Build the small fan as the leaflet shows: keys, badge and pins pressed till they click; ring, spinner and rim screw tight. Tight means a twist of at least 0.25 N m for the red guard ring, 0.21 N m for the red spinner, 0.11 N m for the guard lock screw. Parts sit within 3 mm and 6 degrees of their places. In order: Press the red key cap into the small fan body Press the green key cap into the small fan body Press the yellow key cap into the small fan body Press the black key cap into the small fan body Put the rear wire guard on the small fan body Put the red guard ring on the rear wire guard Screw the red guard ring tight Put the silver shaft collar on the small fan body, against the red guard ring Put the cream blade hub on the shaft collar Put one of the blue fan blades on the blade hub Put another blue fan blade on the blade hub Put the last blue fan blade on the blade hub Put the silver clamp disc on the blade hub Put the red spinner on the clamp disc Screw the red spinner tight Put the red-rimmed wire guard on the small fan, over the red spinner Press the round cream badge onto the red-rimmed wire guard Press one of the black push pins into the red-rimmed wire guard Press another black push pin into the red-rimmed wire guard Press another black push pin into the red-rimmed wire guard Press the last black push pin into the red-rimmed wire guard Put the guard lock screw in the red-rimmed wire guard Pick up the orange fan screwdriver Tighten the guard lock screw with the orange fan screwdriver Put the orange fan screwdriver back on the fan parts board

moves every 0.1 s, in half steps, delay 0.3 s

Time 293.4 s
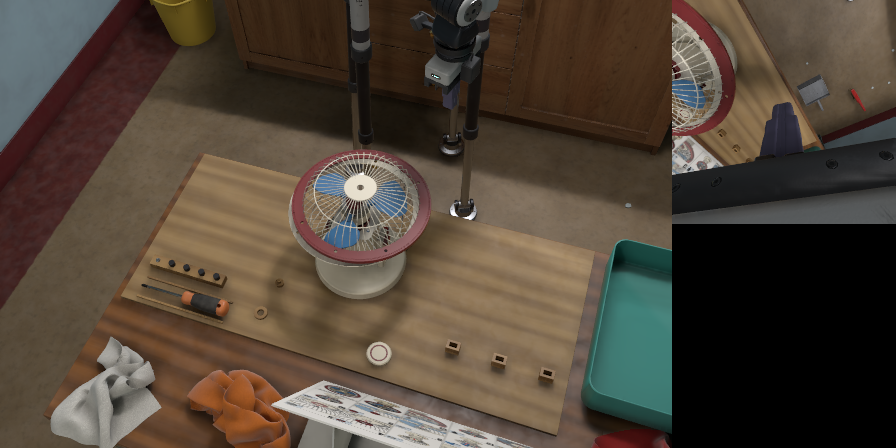C556 R530741476499600499559501580000e594702537

B545463500
B547462499
B547463499
B544466500
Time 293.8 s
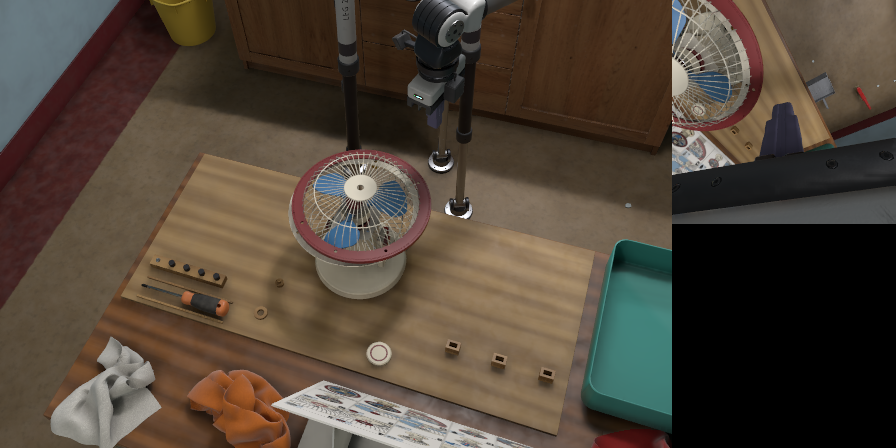C556 R519742462500600499559500580000e582702520

B537470500
B529477500
R500498504 B519485500
B508493500
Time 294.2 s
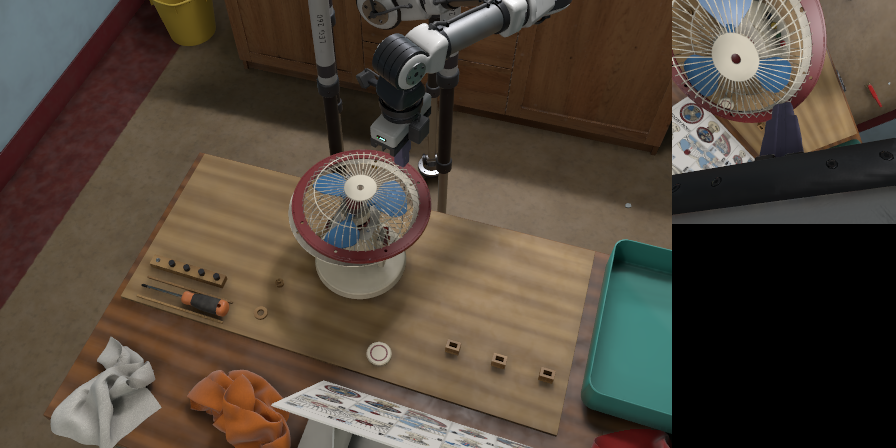C556 R504742442500600500559500580000e567702501

hold
hold
hold
hold
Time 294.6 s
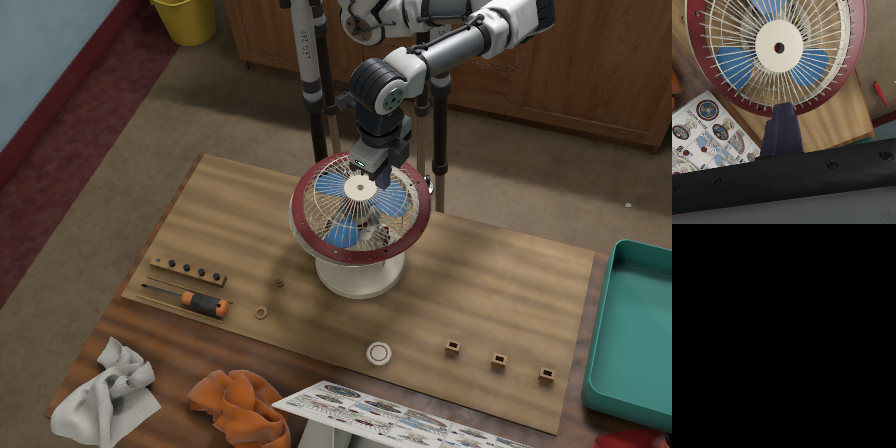C556 R499742434500600500560500580000e563702496

hold
hold
R505504510500502500500
R509514521500504500500
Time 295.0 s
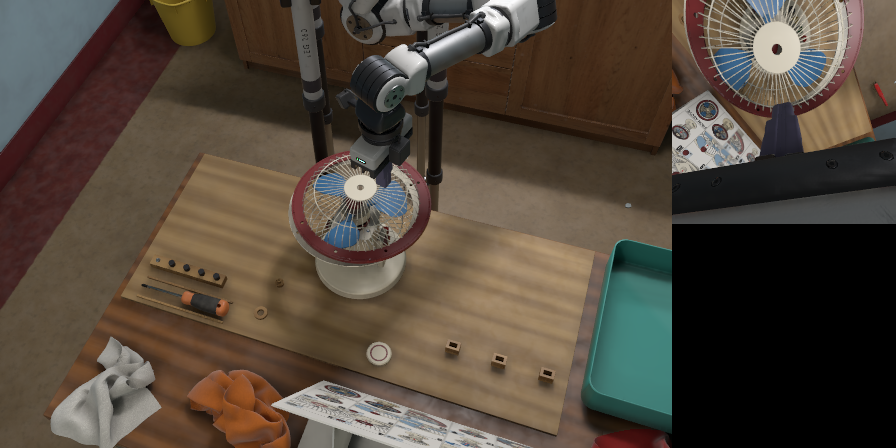C556 R499742435500600499560500580000e563702496

R518524539500508500500
R525534558500514500500e539522544
R533546578500518500500e549530563
R538554588502520501500e553540571
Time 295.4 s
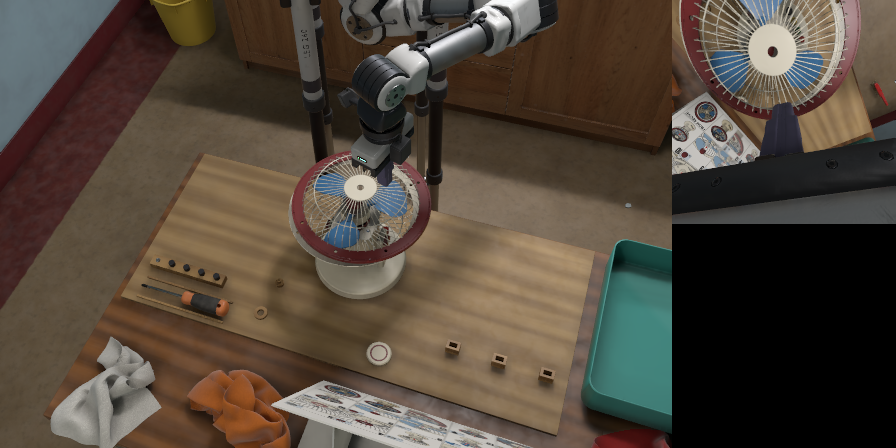C556 R501744440500600499562500578000e567704499

R537552586502520501500e548544571
R534550576502518501500e541544568
R521550553500512500500e527536548
R511548528500506500500
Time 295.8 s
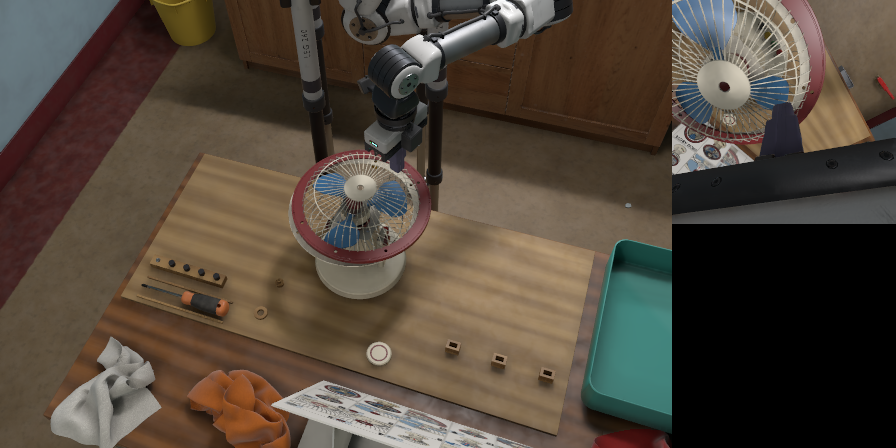C556 R509755457500600499572501569000e578712513

R505538510
R501528503
R500518500
R500514500
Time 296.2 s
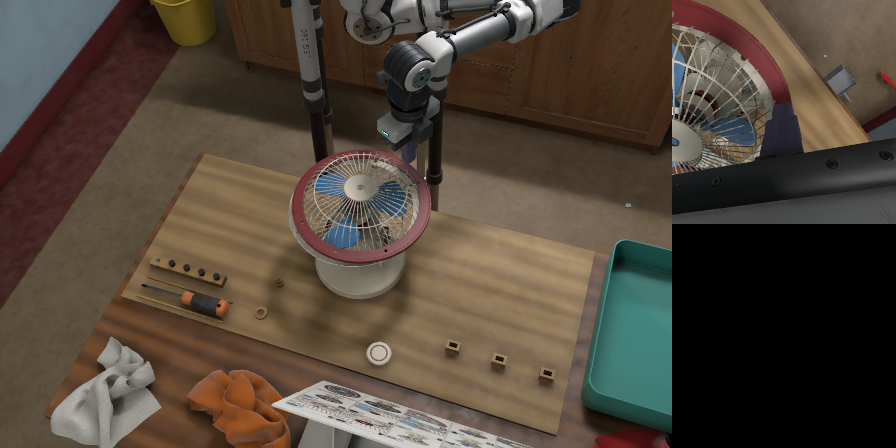C556 R512764464500600499576501565000e582719521

R500508500
hold
hold
hold
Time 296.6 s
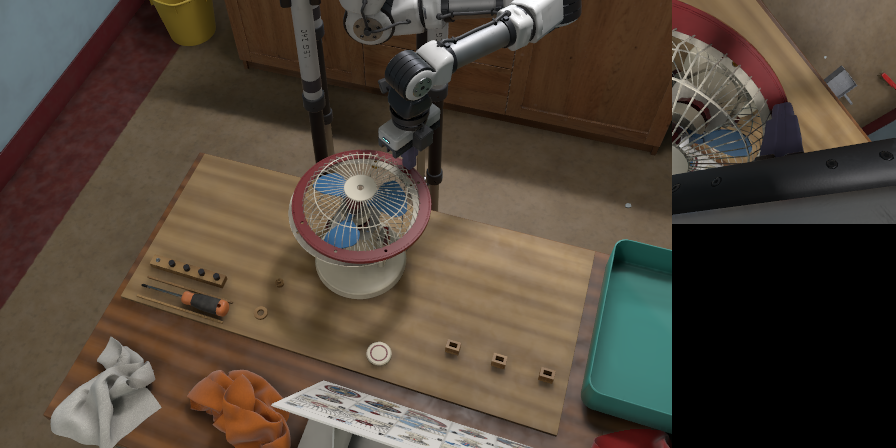C556 R512768464500600499576501565000e582720520

hold
R500498500
hold
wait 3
R500502500
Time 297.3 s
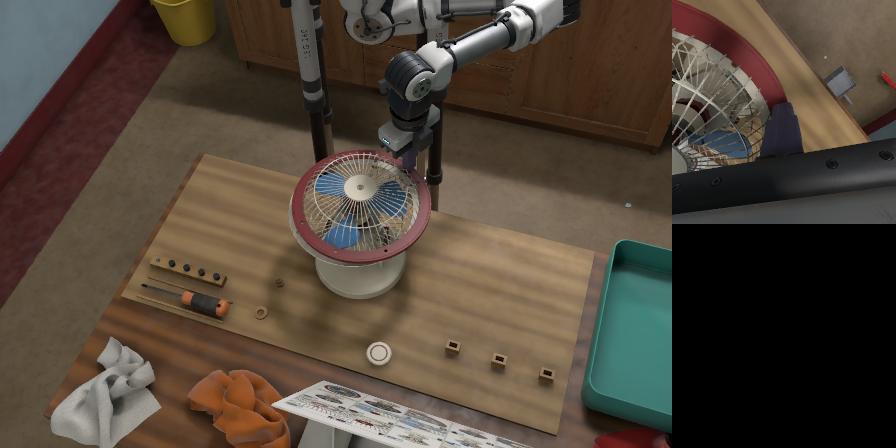C556 R512768464500600499576501565000e582720520

R500506500
R500506500
R498506499
R495504496
R492506493
R491506490
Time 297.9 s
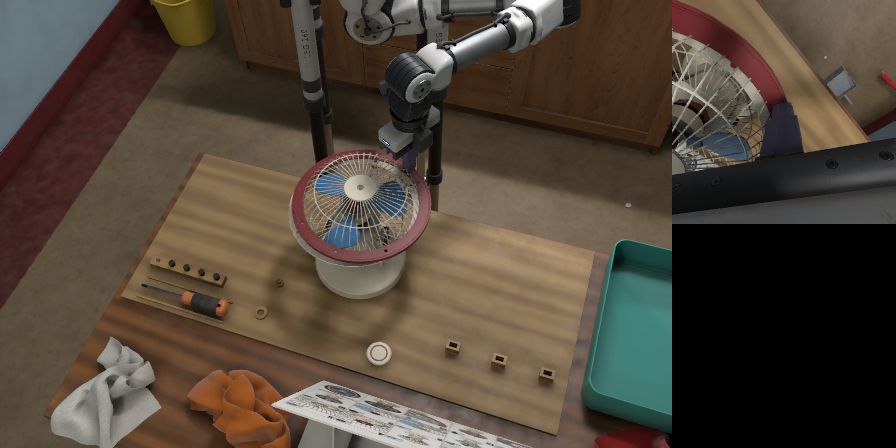C556 R512769464500600499576501565000e582721520

R489506490
R489506490
R492506493
R495506496
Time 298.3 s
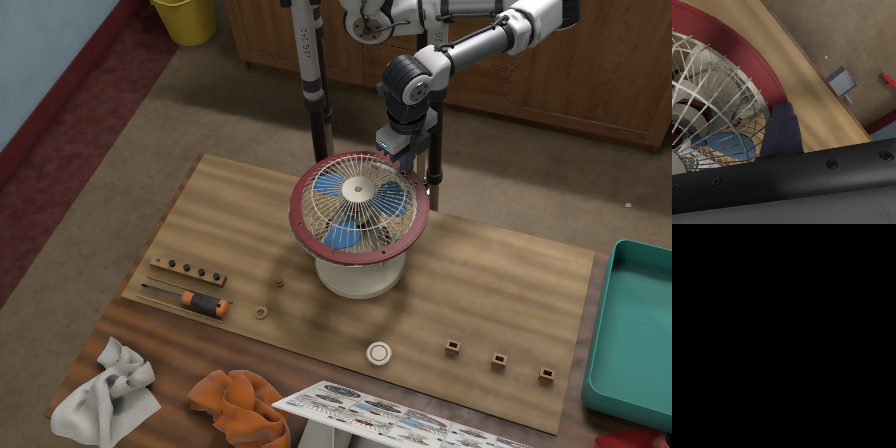C556 R510768463500600499576501565000e582720517

hold
hold
hold
hold
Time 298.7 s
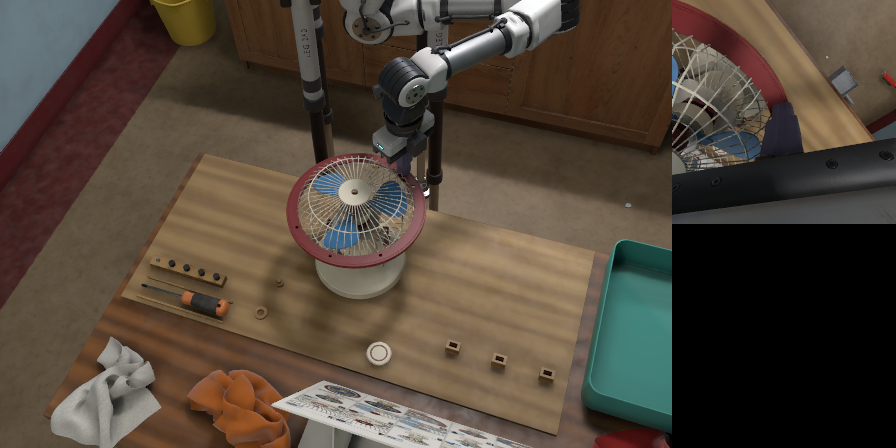C556 R509768462500600499576500565000e581720516

R495504502500496500500
R488504509500488500500
R481506517500478500500
R475506523500468500500
R467506526500464500500
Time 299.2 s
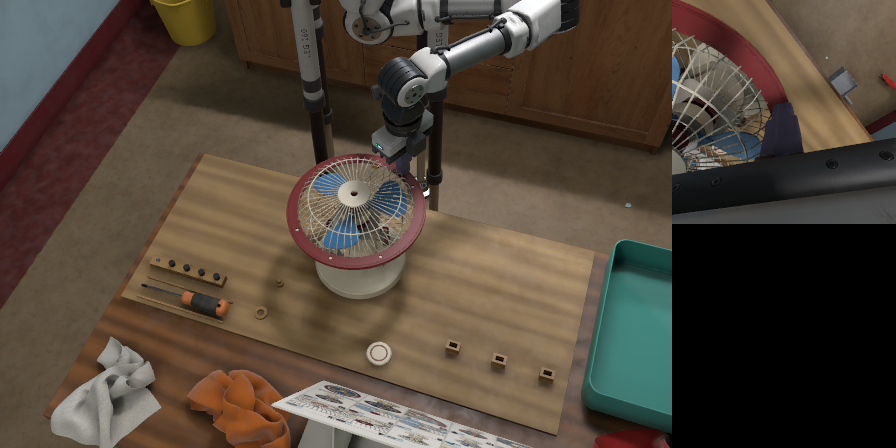C556 R508768463500600499574500568000e581720516

R465504526502462501500
R465504521502462501500
R463504518500462500500
R462504516500462500500
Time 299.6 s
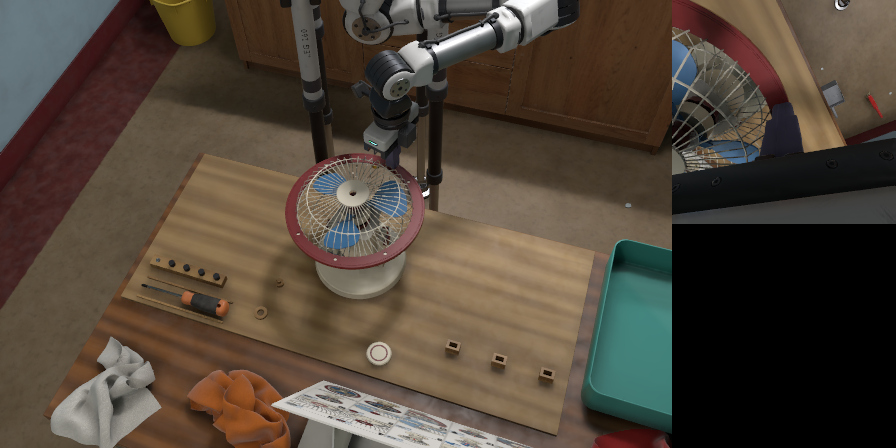C556 R502768468501600499555500584000e579716515

R461506513499462502500
R460504511499462502500
R459504508500462500500
R458504504502462501500
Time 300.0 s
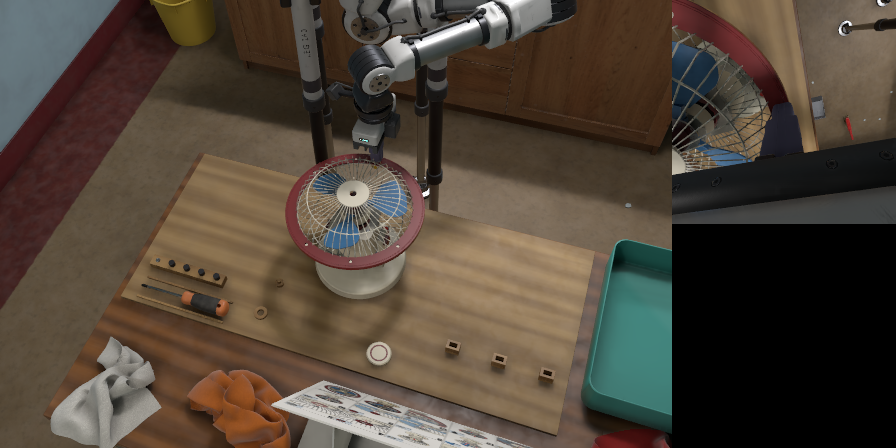C556 R495768471500600499529501596000e576710511

R459504502502462501500
R458504499500462500500
R459504496500462500500
R459504491499462502500
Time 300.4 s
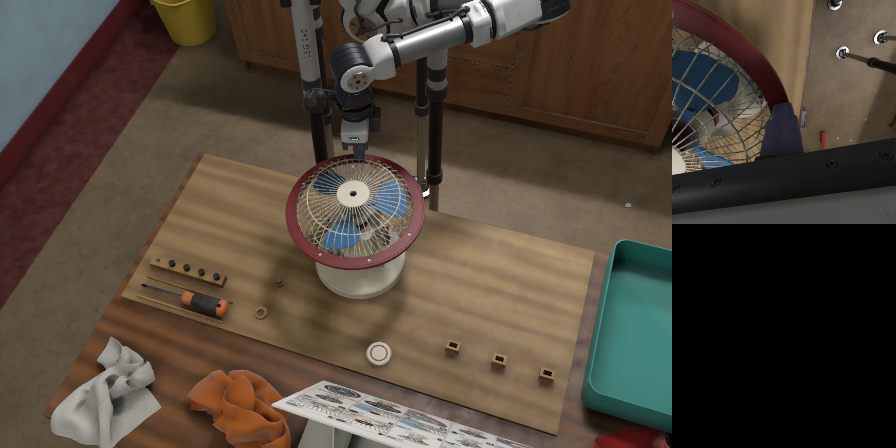C556 R486768473500600500501500600000e570704505

R459504489499462502500
R460504487500462500500
R461504484500462500500
R463504480500462500500
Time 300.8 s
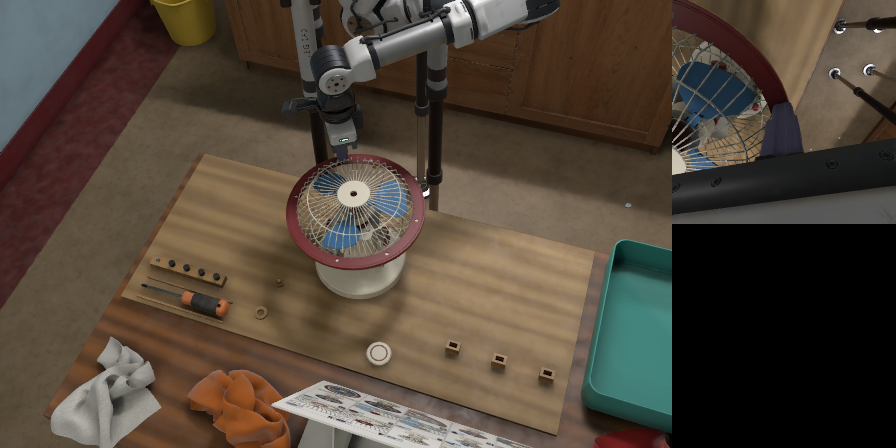C556 R478768472500600500473500596000e563698499

R463504478499462502500
R465504474499462502500
R467504473500462500500
R469504469500462500500
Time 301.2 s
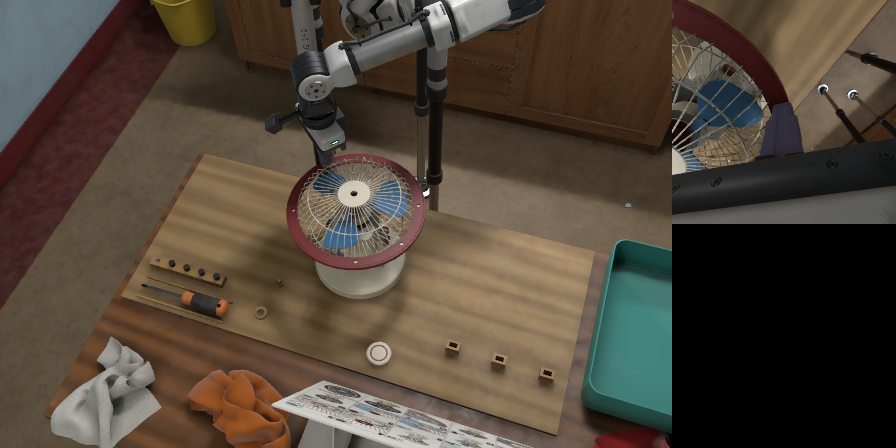C556 R469768468500600500445500583000e555693493

R471504468500462500500
R474504467498462499500
R475504463498462499500
R478504462499462502500
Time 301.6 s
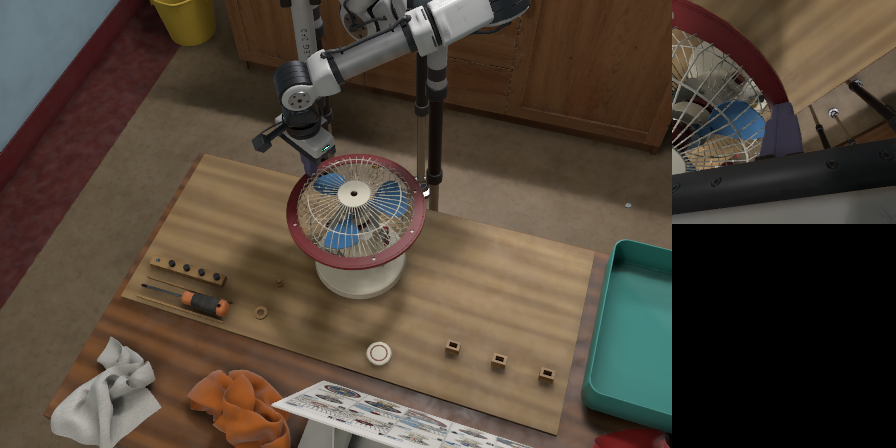C556 R463768463501600501426500567000e547689489

R480504461499462502500
R483504460500462500500
R485504458500462500500
R490506458498462499500
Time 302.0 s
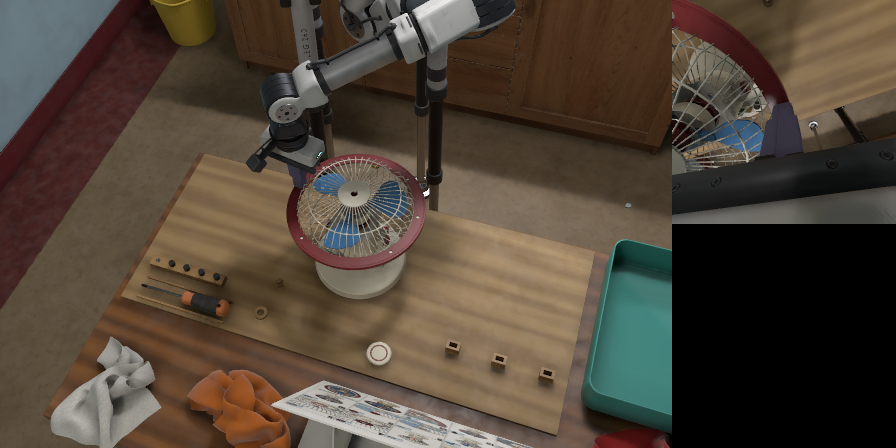C556 R458768456500600500410500544000e541689485

R492506457498462499500
R495504456500462500500
R498504454500462500500
R501506456500462500500
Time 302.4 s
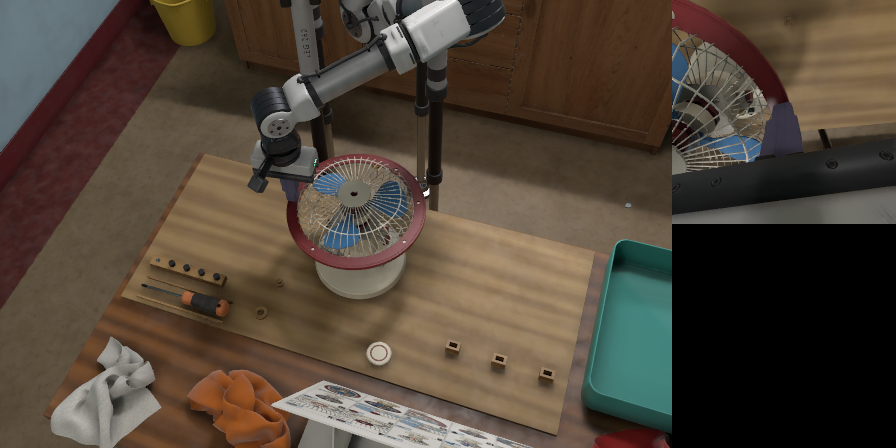C556 R456768448501600500402500518000e537689481

R505506457498462499500
R508506456498462499500
R510504455500462500500
R513506458500462500500
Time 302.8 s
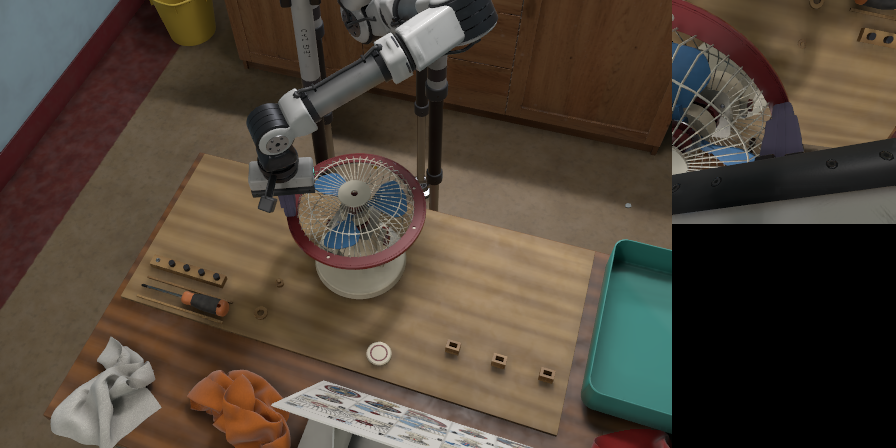C556 R455768439500600501401500490000e534690479

R515506459500462500500
R519506460498460499500
R521506461498460499500
R525506462500462500500
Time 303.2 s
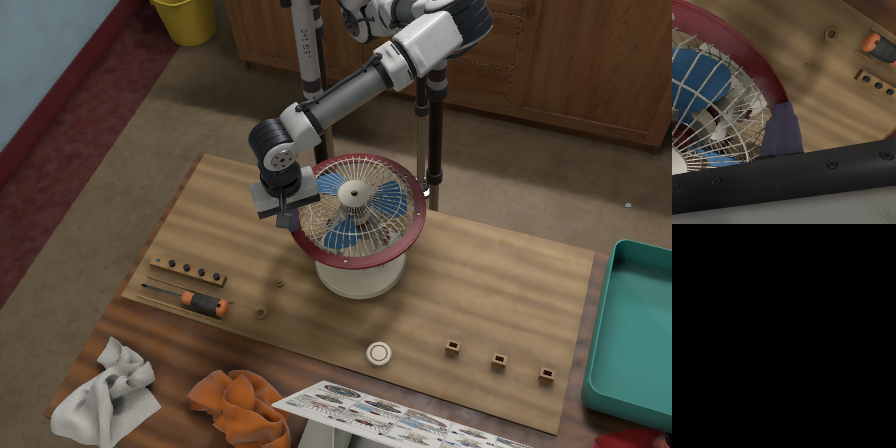C556 R457768431500600501407500463000e532690478

R526506463500462500500
R530506466500462500500
R531506469500462500500
R532506471501466498500
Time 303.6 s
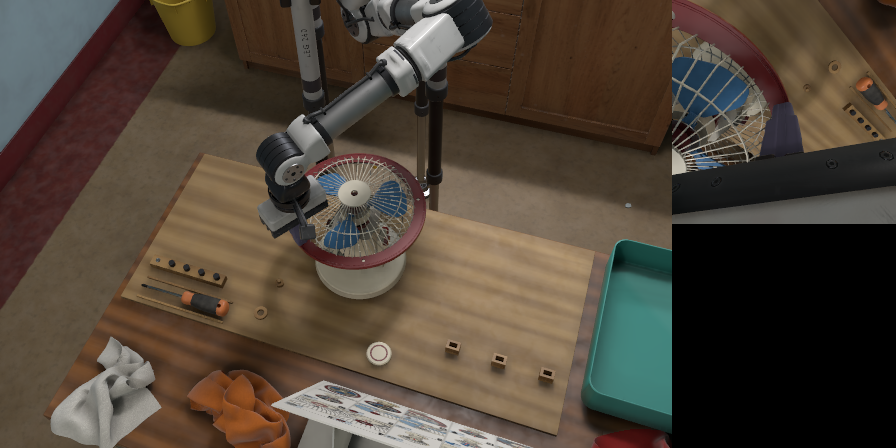C556 R462768423500600501422500438000e532691477

R527506478501472498500
R518506485500482500500
R511506493
hold
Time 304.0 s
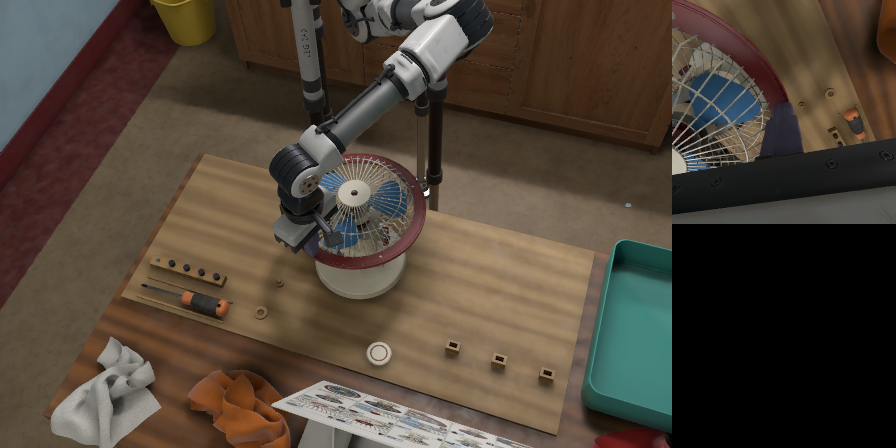C556 R467768418500600501439501421000e532691477

hold
R501490496e505508498
R500478489e510520491
R494470470498498499500e502536477
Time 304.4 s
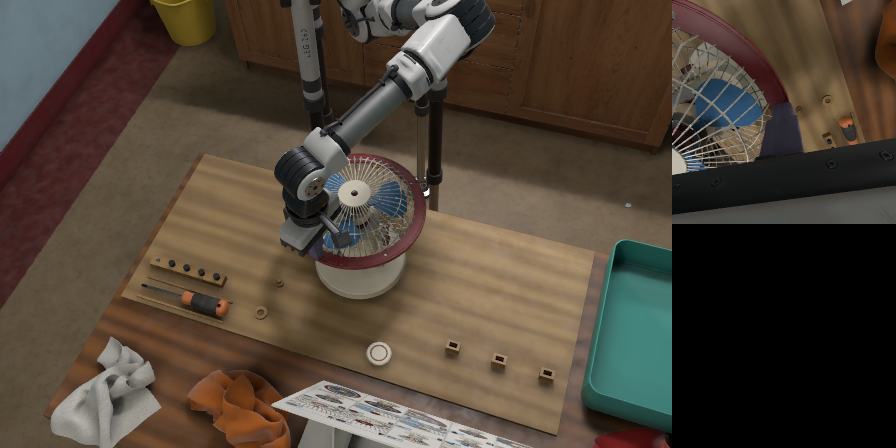C556 R468768418499600501442500419000e533691477

R490468447498494499540e487550461
R486478416500492500540e468576441
R489490396500490500540e449582436
R505500406501490498540
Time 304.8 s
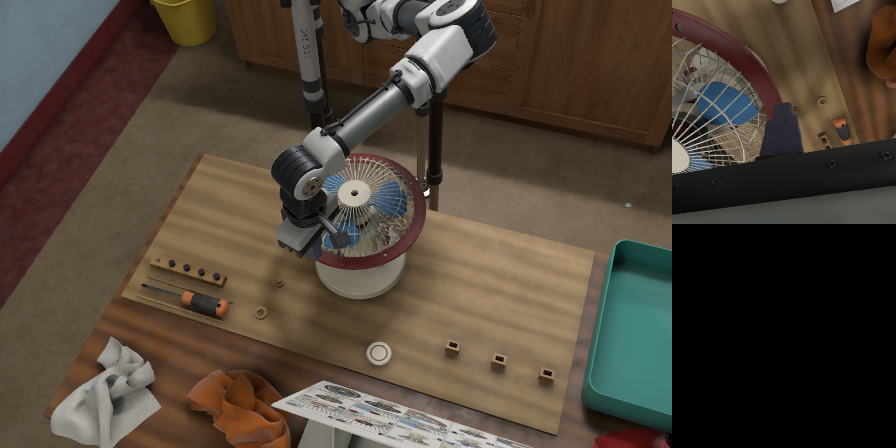C556 R467763411500600500443500418000e533698473

R520498428499492497540
R526498452498494499540
R529504468497496501540
R539524474498494499500
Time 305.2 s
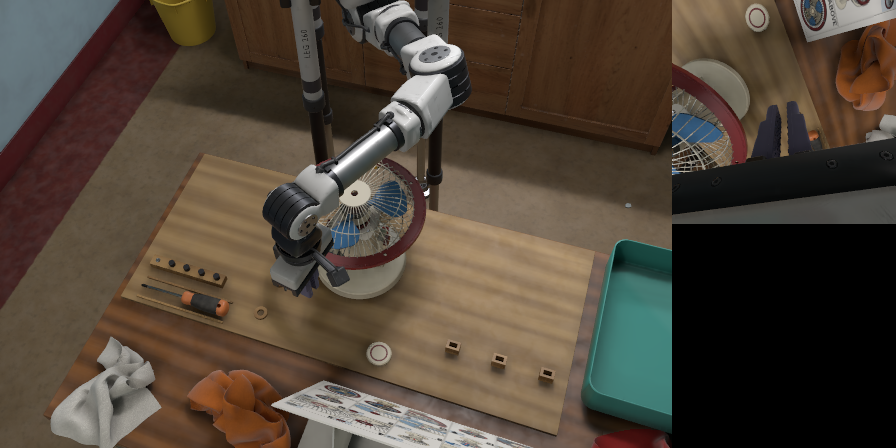C556 R467761393500600501449501414023e523711463

R554546475498492499500
R563574485500490500500e539530504
R567596497500488500500e550534508
R564608506500488500500e555540512
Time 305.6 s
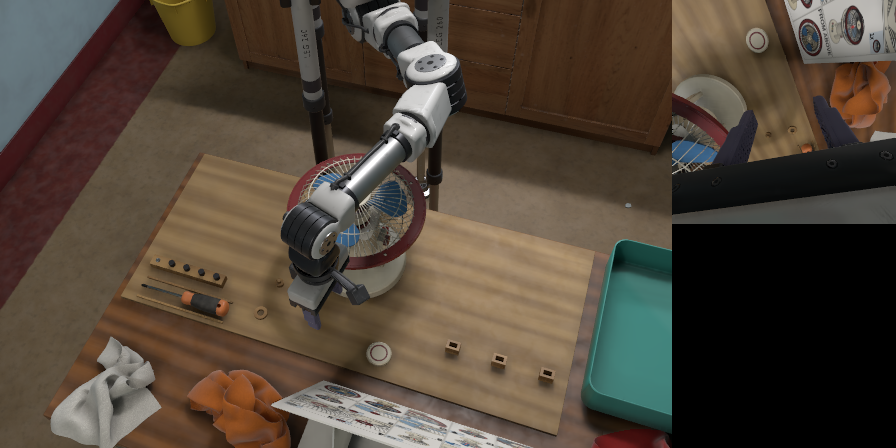C556 R475766386500600500453500412063e524714462

R562610510500488500500e553544513
R554600509500490500500
R542586507498492499500
R524564505
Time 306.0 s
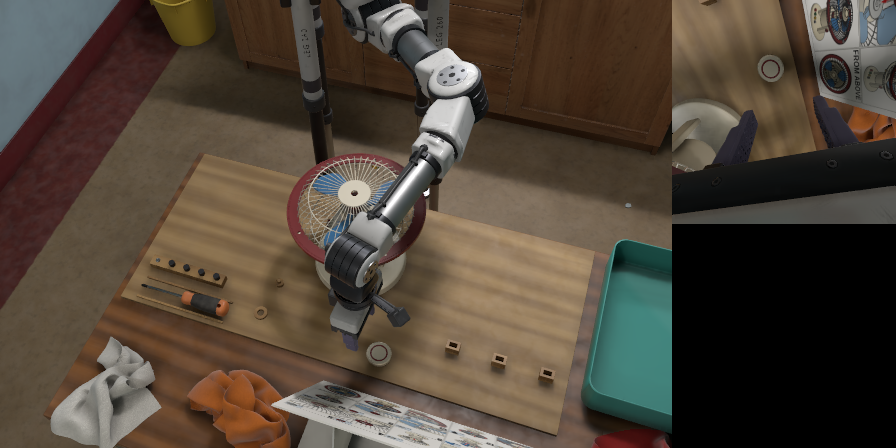C556 R489788387500600501461501408063e535723464

R509542503500498500500
R502520501
hold
hold
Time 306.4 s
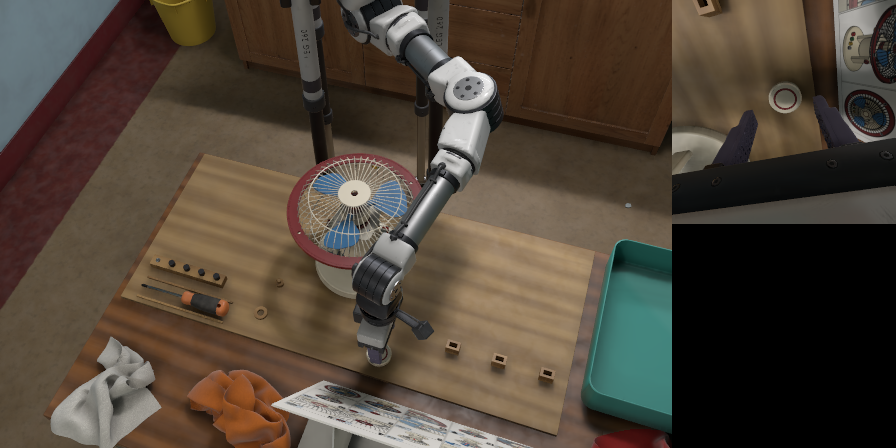C556 R495803388500600500465500406063e540730465

hold
R497508501
R493518502
R489534502e493510495
R489542502
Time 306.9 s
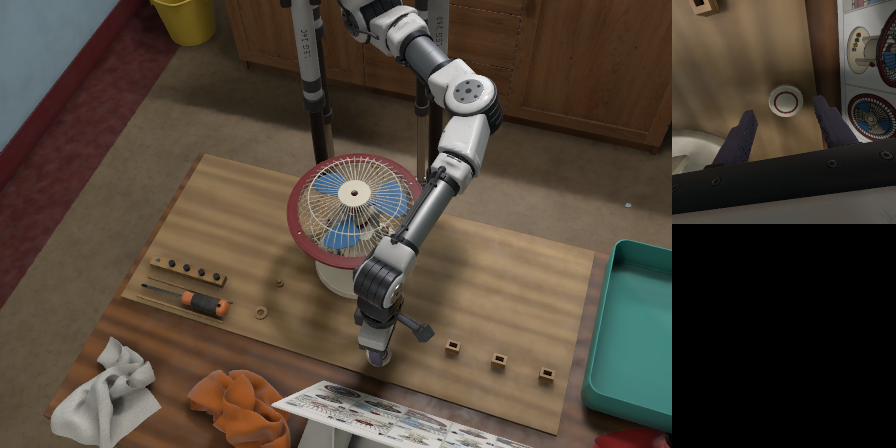C556 R495804388500600500465500406063e540731465

R490538503
R496528500
R497520501
R500518500
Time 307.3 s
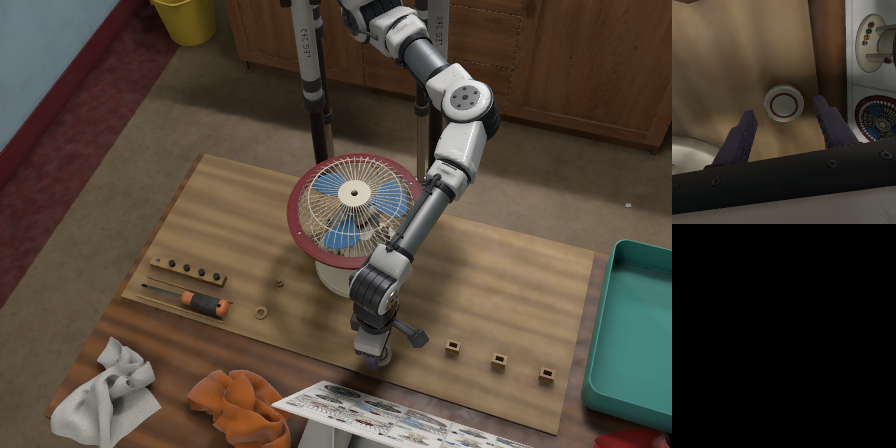C556 R493811388500600500465500406063e538734464

hold
hold
R500500500
R500500500500500500460
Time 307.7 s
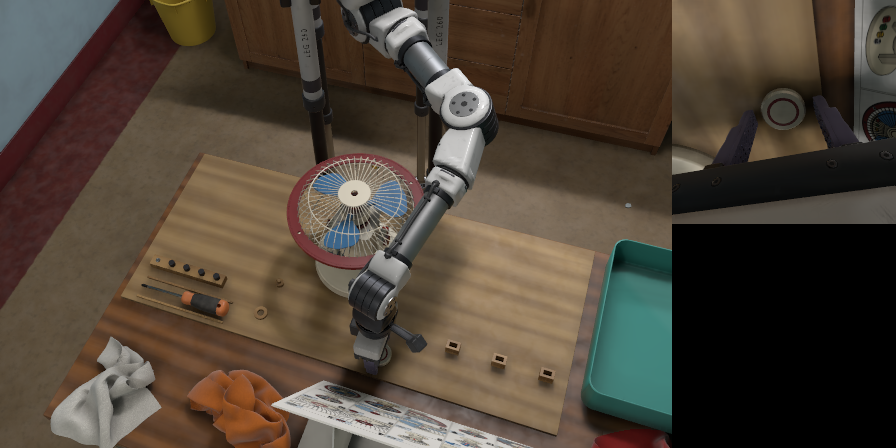C556 R493815388500600500465500406063e538736464

R500500500500500500460
R500500500500500500460
hold
R500500500500500500460
R500500500500500500460
R500500500500500500490
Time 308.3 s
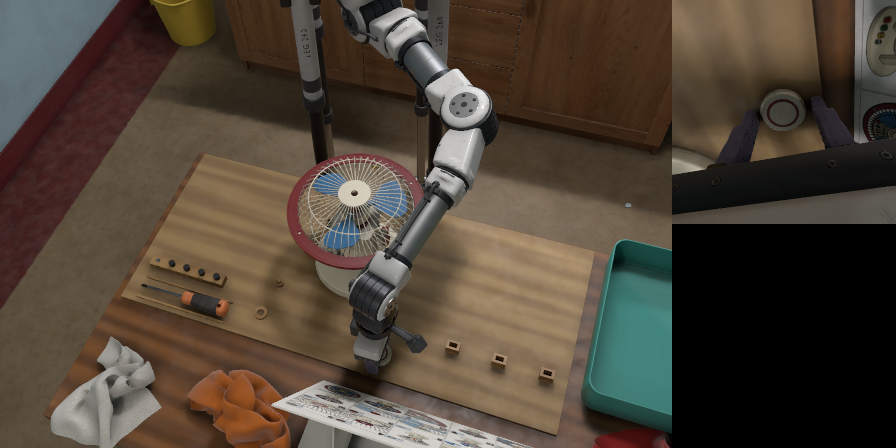C556 R493815388500600500465500406046e538736464

R500500500500500500490
R500500500500500500490
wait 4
R500488500
R500472500
R501448496
R503426492e497458503
R502404488e489448500
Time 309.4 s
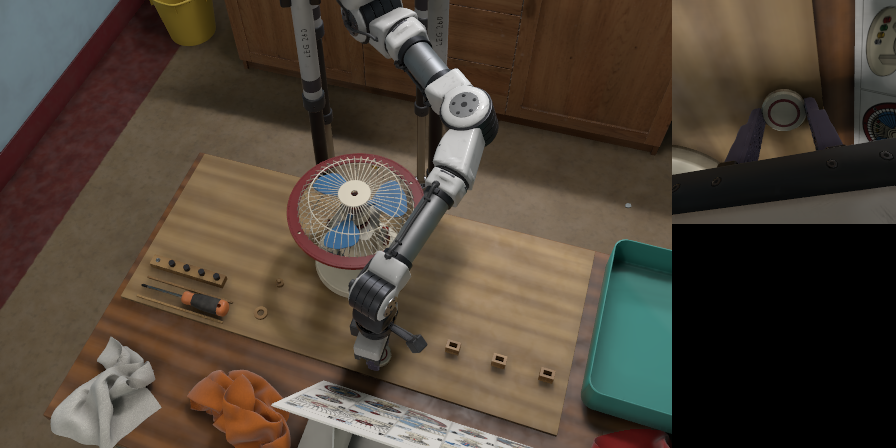C556 R493813388500600500465500406045e538735464

R502386484e488448504
R502380484e482450502
R503382486e478450501
R501382485e472450500
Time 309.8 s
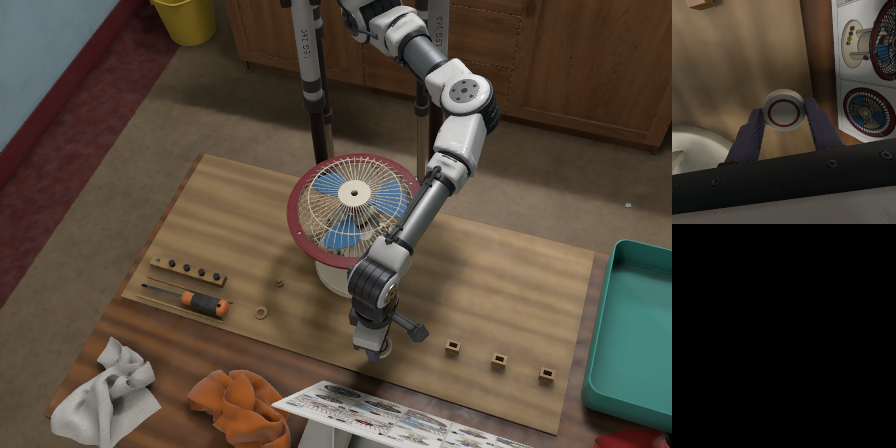C556 R493796386500600500465500406045e537725465

R503382486e468452499
R500386496e471454502
R498396510e483454511
R494422547e521452529
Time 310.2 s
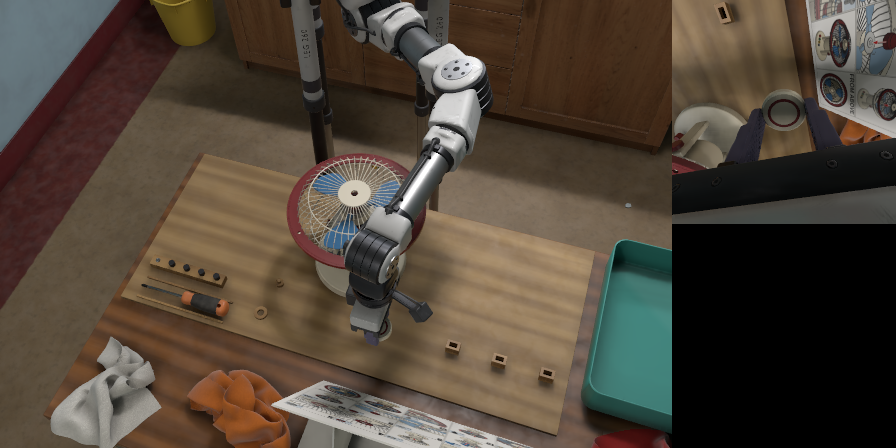C556 R494771383500600500465500406045e532715465

R489450581
R486476608502502501500e579482551
R484494618e581494553
R484504620e576508549
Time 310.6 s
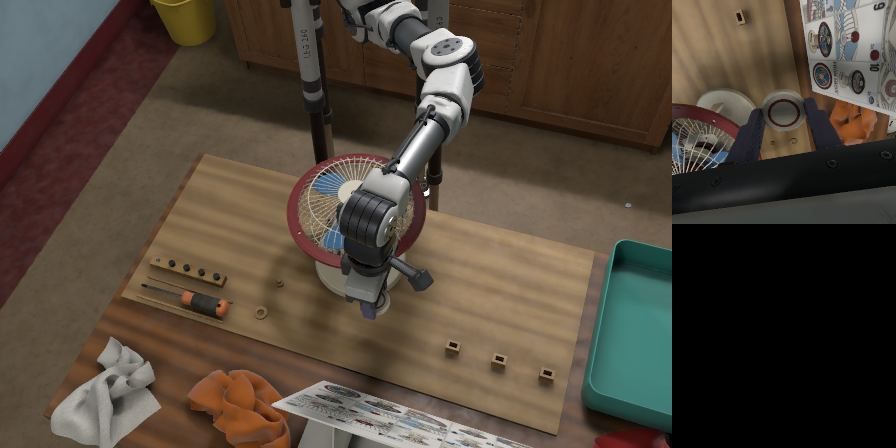C556 R492750392501600499465500406045e535705471

R484504620e566512546
R485504622e559504549
R484504620e550494550
R487506606e539494544
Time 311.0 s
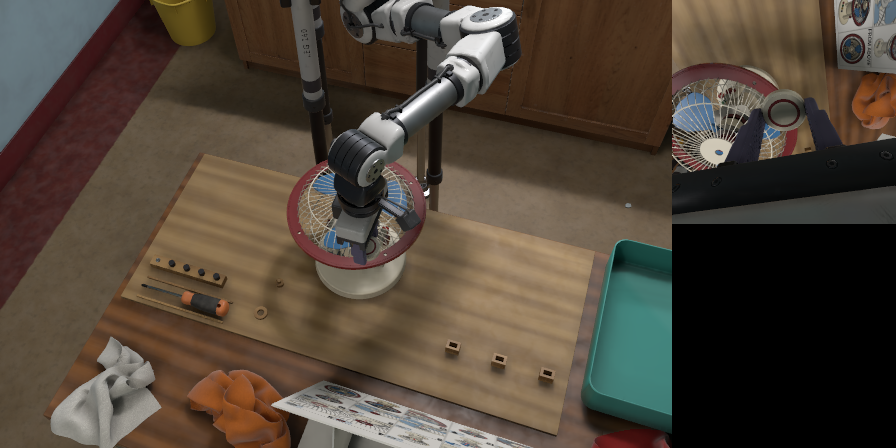C556 R489749414500600500464500407045e551705481

R488510585e529494536
R493518555e520502522
R496520528
R498516510
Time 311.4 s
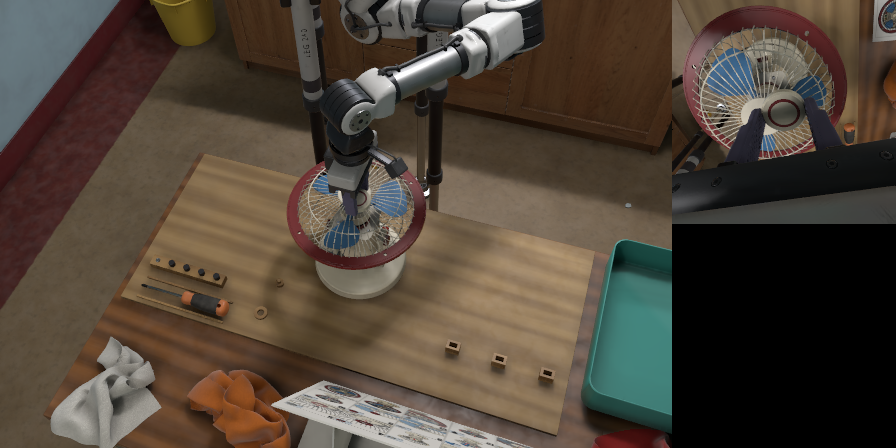C556 R487750437500600500464500407045e560703490

hold
hold
hold
R498502499
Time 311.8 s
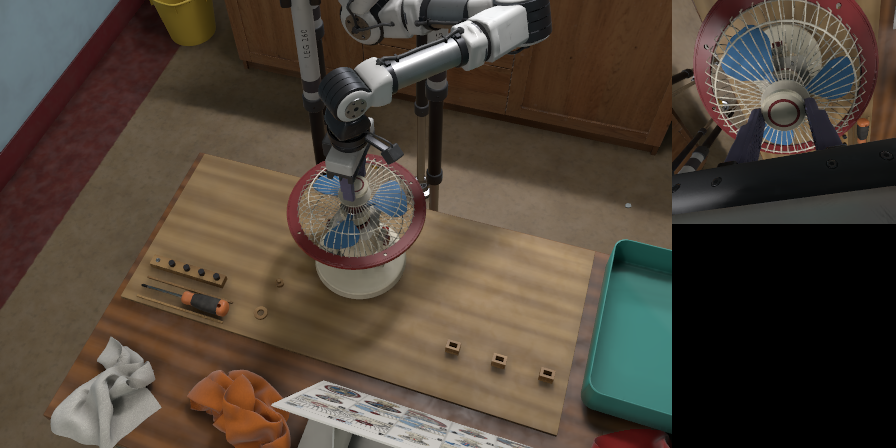C556 R486753443500600501464501407045e561704491

R497508497
R497512497
R497512497
R498512499
R500514500
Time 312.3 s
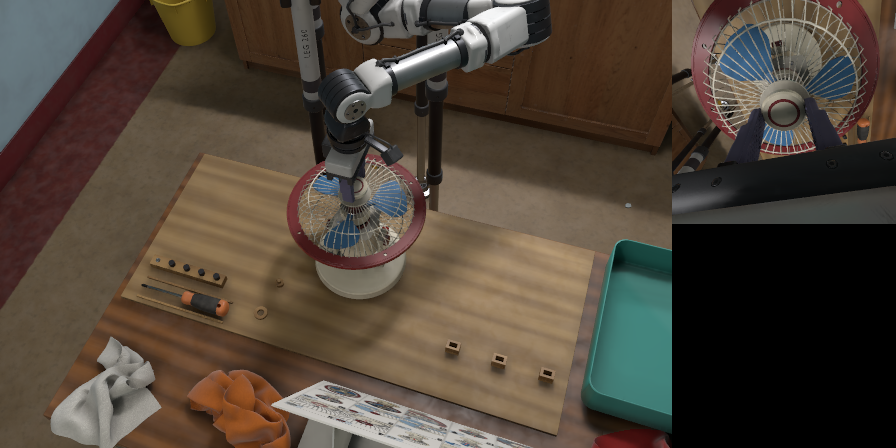C556 R486754442500600501464501407045e561705491

R502514501
R502516501
hold
R502512501
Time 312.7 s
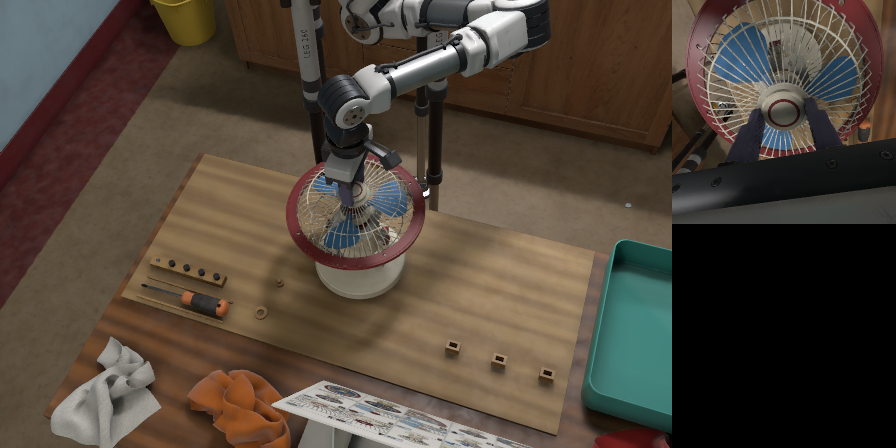C556 R485756442500600500464500407045e561706490

hold
R502512501500500500500
hold
R502514501
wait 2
R501504498
R500506500
hold
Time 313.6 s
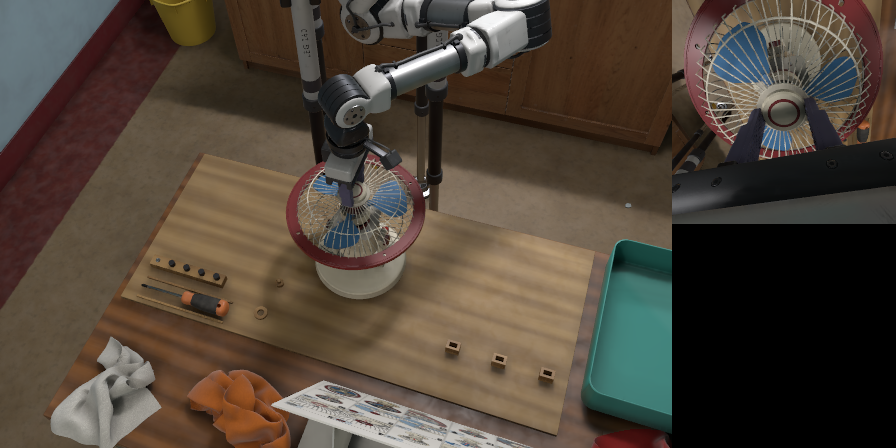C556 R485757442500600500464500407045e561706490

R502502501
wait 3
R500502500500502500500
R500502500500504500500
R500502500500506500500
hold
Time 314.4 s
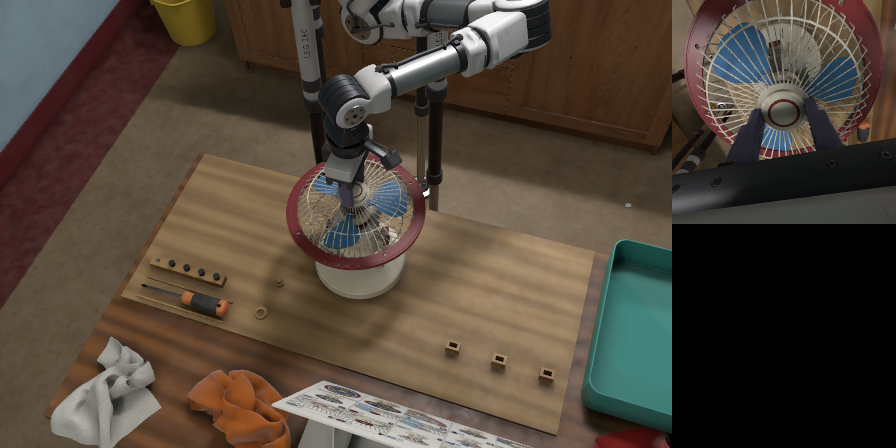C556 R485757442500600500464500407045e561706491

hold
R500502500500500500515
R500502500500500500513
hold
